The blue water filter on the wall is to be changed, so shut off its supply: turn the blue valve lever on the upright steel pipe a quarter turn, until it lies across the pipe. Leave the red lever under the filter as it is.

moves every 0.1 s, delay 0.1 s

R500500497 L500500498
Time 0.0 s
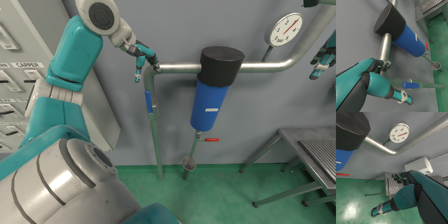C544 R566524300500600500571500571064t510492581i514569582m503570583r492570580l481569568e561511238 L487542328500600500429500429063t510508581i514431582m503430583r492430580l481431568e440543298

L500504496500502500500
L501512494501505501500
L504526490502511502500
L506540486504518503500e502535489
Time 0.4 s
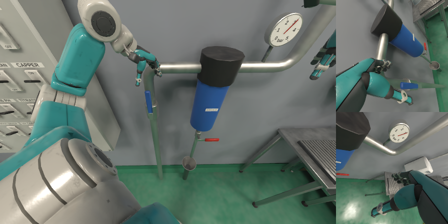C544 R566524300500600500570500571064t510492581i514569582m503570583r492570580l481569568e561511238 L487545326499600501426500433063t510508581i514431582m503430583r492430580l481431568e440546298

L507550484507522503500e500542479
L508555484510524502500e500545471
L508555485514524501500
L508551488519522500500
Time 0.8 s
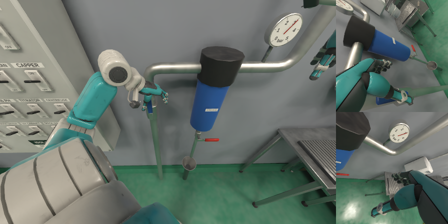C544 R566524300500600500571500571064t510492581i514569582m503570583r492570580l481569568e561511238 L491567321498599513408503461063t510508581i514431582m503430583r492430580l481431568e441564290

L507544492523518499500
L506537495525515498500
L503529498527511498500
L500521500529508499500
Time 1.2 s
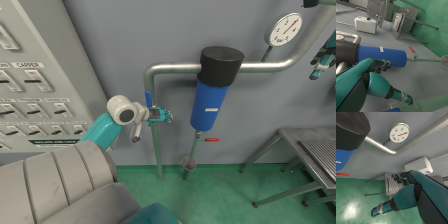C544 R566524300500600500570500571064t510492581i514569582m503570583r492570580l481569568e561511238 L494585319507589545402514488063t510508581i514431582m503430583r492430580l481431568e440577271

L498512500530505500500
L495505500531503500500
L493499500531501501500
L490495499530499502500
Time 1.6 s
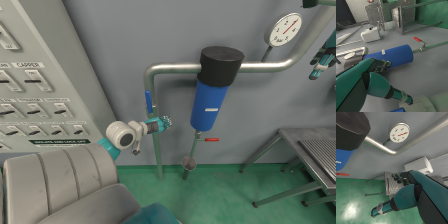C544 R566524300500600500570500571064t510492581i514569582m503570583r492570580l481569568e560511238 L492590321512561578401517502063t510508581i514431582m503430583r492430580l481431568e439579255

L488491497530497503500
L487487495530496504500
L486484493530495505500
L485481491529494506500
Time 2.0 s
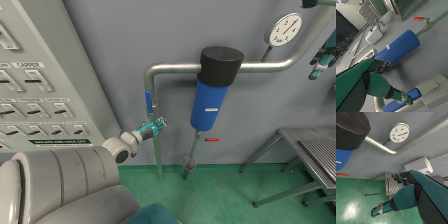C544 R566524300500600500570500571064t510492581i514569582m503570583r492570580l481569568e560511238 L487585321506522597401511503063t510508581i514431582m503430583r492430580l481431568e436575246

L485481490527494506500
L487482489524494506500
L490486490518495505500
L493490492512497504500
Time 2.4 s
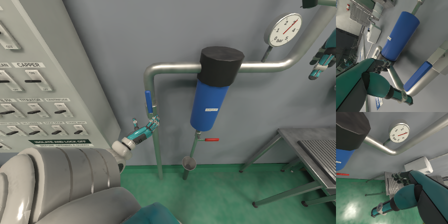C544 R566524300500600500570500571064t510492581i514569582m503570583r492570580l481569568e560511239 L481576317497485599400502497063t510508581i514431582m503430583r492430580l481431568e435571239

L496495495507498502500
hold
hold
hold
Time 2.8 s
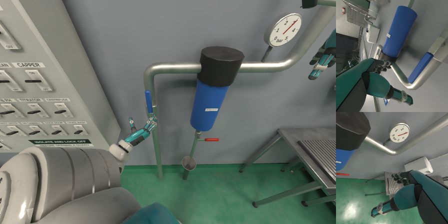C544 R566524300500600500570500571064t510492581i514569582m503570583r492570580l481569568e560511239 L479574316495477597400500495063t510508581i514431582m503430583r492430580l481431568e435570237

hold
L500499498
L500498497
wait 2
L500500500t500499500i500501500m500501500r500501500l500501500
L501499505t500488501i500512501m500512500r500512500l500509504
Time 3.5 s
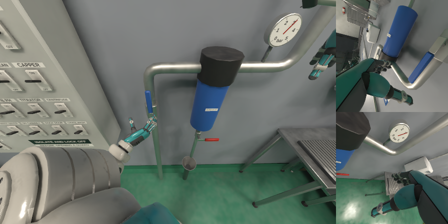C544 R566524300500600500570500571064t510492581i514569582m503570583r492570580l481569568e560511239 L479574315495477597400500495063t510508581i514431582m503430583r492430580l481431568e435570236

L502497512t500486501i500513501
L503496520t500487500i500512500m500512500r500511500l500508503
L503496525m500507500r500507500l501508501
L503495525t501486498i500507499m500506499r500507500l500507501
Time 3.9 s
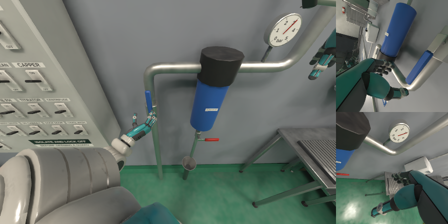C544 R566524300500600500570500571064t510492581i514569582m503570583r492570580l481569568e560511239 L480573321495477597400500495042t510495582i514443583m503442583r492442580l481440571e436573241

L503495524t500496500i500504500m500504500r500504500l500505500
L502495521t501482496i500509499m500505499r500503500
L501495518t499503500i500500501m500502500
L500496514i500499500
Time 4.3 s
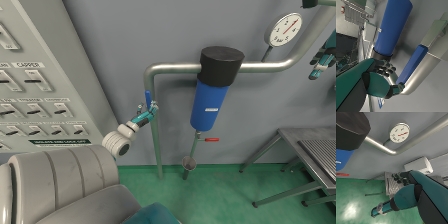C544 R566524300500600500570500571064t510492581i514569582m503570583r492570580l481569568e560511238 L482572332495477597400500495025t510484581i514451583m503449582r492448580l482447572e438577251

L500497510t499509502
L500497506
L500498503i500499500
L500499501
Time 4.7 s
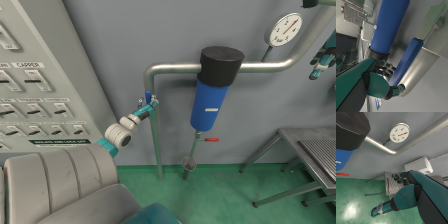C544 R566524300500600500570500571064t510492581i514569582m503570583r492570580l481569568e561511238 L482570337495477597400500495029t509489582i514450583m503450582r492449580l482448572e438578256

hold
hold
Lt501494500i500505500m500504501r500505500l500506500
hold
Lt500494500i500505500m500505500r500505500l500506500
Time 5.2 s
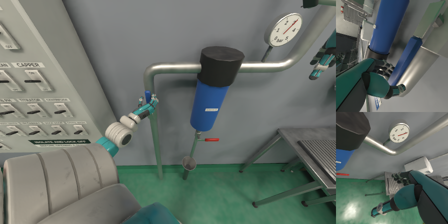C544 R566524300500600500570500571064t510492581i514569582m503570583r492570580l481569568e561511238 L482570338495477597400500495028t510488582i514450583m503450583r492450580l482449572e438578257

Lt500494500i500501500m500506500r500505500l500505500
Lm500501500r500506500l500505500
Lt500494500r500501500l500505500
Lt501488496i500507498m500505498r500503499
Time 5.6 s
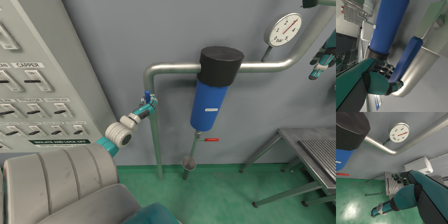C544 R566524300500600500570500571064t510492581i514569582m503570583r492570580l481569568e560511238 L482570338495477597400500495018t510482583i514453583m503454584r492454581l481456572e438578257

Lt504469482i499518493m500512495r501507498
Lt508460463i499528486m501518491r501510497
Lt509460459i499529484m501519491r501511496
Lm500519491
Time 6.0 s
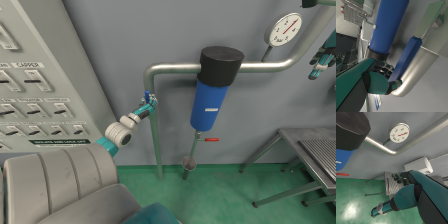C544 R565524300500600500570500571064t510492581i514569582m503570583r492570580l481569568e560511238 L482570338495477597400500495014t510478582i513454582m504454583r492454581l481460572e438578257

L502500498500500503500t509460459
L505500498500500506500i499528485r500509497
L510500498500500511500t509458457m503516492
L515501498499500515500t509457456i499524487m503513494r501506498
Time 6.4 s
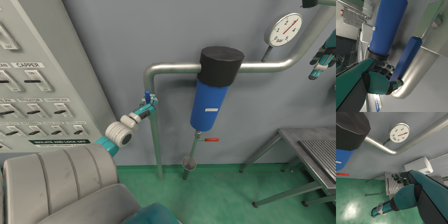C544 R566524300500600500570500571064t510492581i514569582m503570583r492570580l481569568e561511238 L483570338496477597400495495013t511481583i514458582m500458582r492458580l481460572e438578257

L520503498499500518500t509455454i500521488m503509495r501502500e514510507
L523505499499501520500e515510507
R502500499 L523507499499501520500e513508509
L521508499499501520500
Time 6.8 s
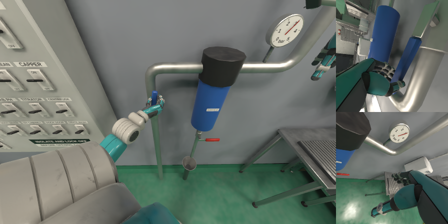C544 R567524300500600500571500571064t510492581i514569582m503570583r492570580l481569568e562511238 L490571338501477597405471494014t513484583i513460581m503461581r492461579l481460572e445582260

L518510499499501520500m500508496r500503499
L517511499499500520500
L517513499499500520500
R501500499 L516514499499500520500
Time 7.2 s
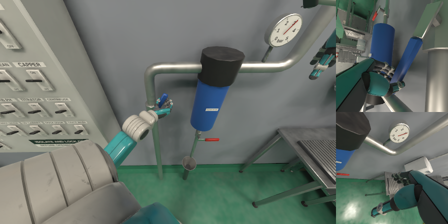C544 R566524300500600500571500571064t510492581i514569582m503570583r492570580l481569568e561511239 L497574339508478597417444494014t512484582i513460581m504460581r492461579l481460572e449584264

L515515499498501520500
L513516499498501520500
L512517499499500520500
R500499498 L511518499499500520500e513504506
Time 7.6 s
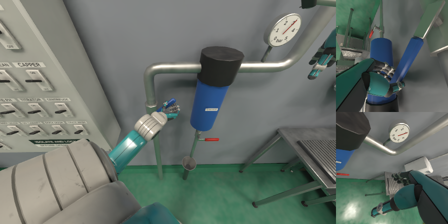C544 R566524301500600500570500571064t510492581i514569582m503570583r492570580l481569568e560511239 L503580339514482597437423495014t512484582i513460581m504460581r492461579l481460572e452585269

L509518499498500520500e513503505
L508519499498500520500
L506520499499500520500
L504520499499500520500
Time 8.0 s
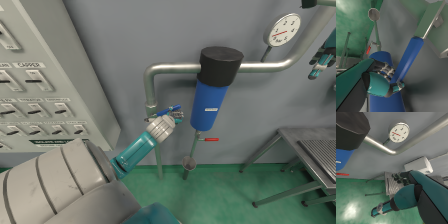C544 R566524300500600500570500571064t510492581i514569582m503570583r492570580l481569568e560511239 L507587339518487597462408495014t512484582i513460581m504460581r492461579l481460572e457586271

L503520499498500520500
L501521499498500520500
L500520499499500519500i500520489m499507497
L499519499499500518500
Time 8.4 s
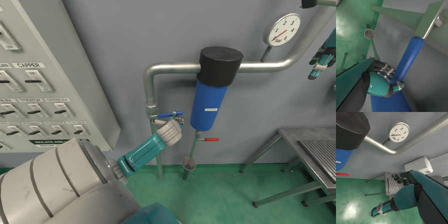C544 R566524300500600500570500571064t510492581i514569582m503570583r492570580l481569568e560511239 L509594339522493597490401495014t512484582i513460581m504460581r492461579l481460572e460586274

L498515499498500513500
L497511499498500509500
Li500518489
Lt508451456i500520487m501508495r500504499
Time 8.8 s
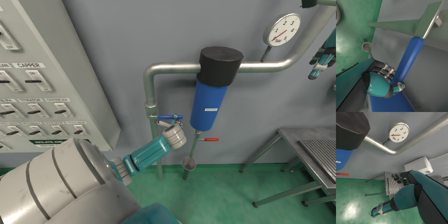C544 R566524300500600500570500571064t510492581i514569582m503570583r492570580l481569568e560511239 L509599339523498597510401495014t512487582i513463581m502463581r492463579l481460572e462586275

Li500519487
hold
Lt505454470i500514492m500504498
Lt501476493i500505498m500501499r500500499
Lt500501499i500498500m500498500r500498500l500499500
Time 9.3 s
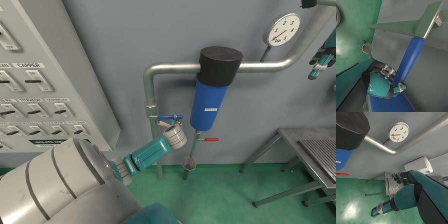C544 R566524300500600500570500571064t510492581i514569582m503570583r492570580l481569568e560511239 L509600339523498597511401495014t512489583i513465580m503465580r492466578l481460572e462586275

Lt501503499i500497500m500496500r500496500l500496500
Lt501503500i500494501m500494501r500494501l500494500
L499501499500500500500t501500500i500495501
hold
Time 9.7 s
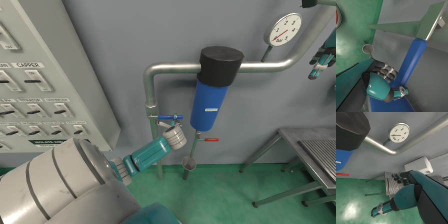C544 R565524300500600500570500571064t510492581i514569582m503570583r492570580l481569568e560511238 L509601338522499597511401496026t512496582i513460581m503460580r492461578l481455572e462586274

Lt501497500
L500499497t500502499i500491501m500490501r500488501l500490500
L499500493t499513498i500478502m500477502r500476502l499483498
L498500486t498516497i500477501m500475502r500475502l499481496
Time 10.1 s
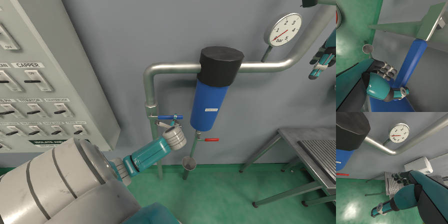C544 R565524300500600500570500571064t510492581i514569582m503570583r492570580l481569568e560511238 L508601338522499597511401496033t513497582i513454582m503454581r492453580l481448572e462586274

L496499476t498510499i501482499m500482501r500483500l501488496
L495499468t499502500i501491499m500491500r500491499
L494500462t499498501e491504475
L494500460e491503472
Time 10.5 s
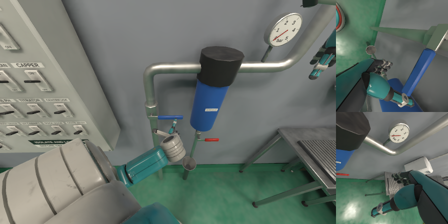C544 R565524300500600500571500571064t510492581i514569582m503570583r492570580l481569568e560511238 L507601327523499597511401496063t511509581i514431582m503431583r492431580l482433568e459587268

L494499464
L495499472
L497500484
hold
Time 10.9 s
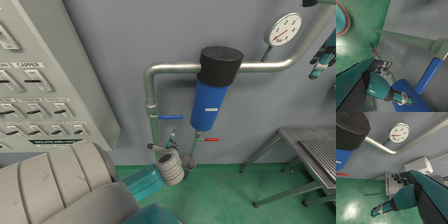C544 R565524300500600500570500571064t510492581i514569582m503570583r492570580l481569568e560511239 L504601314522499597511401496063t510508581i514431582m503431583r492430580l482433568e454587258

hold
hold
hold
hold
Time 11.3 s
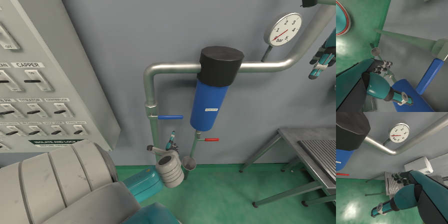C544 R565524300500600500570500571064t510492581i514569582m503570583r492570580l481569568e560511238 L504601314522499597511401496063t510508581i514431582m503431583r492430580l482433568e454587257

hold
hold
hold
hold
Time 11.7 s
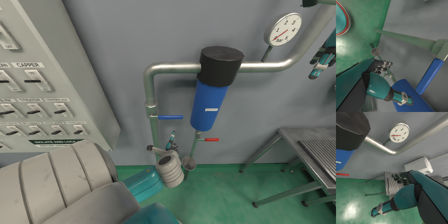C544 R565524300500600500570500571064t510492581i514569582m503570583r492570580l481569568e560511238 L504601314522499597511401496063t510508581i514431582m503431583r492430580l482433568e454587257

hold
hold
hold
hold
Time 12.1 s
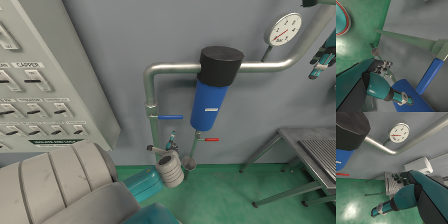C544 R565524300500600500570500571064t510492581i514569582m503570583r492570580l481569568e560511238 L504601314522499597511401496063t510508581i514431582m503431583r492430580l482433568e454587257

done
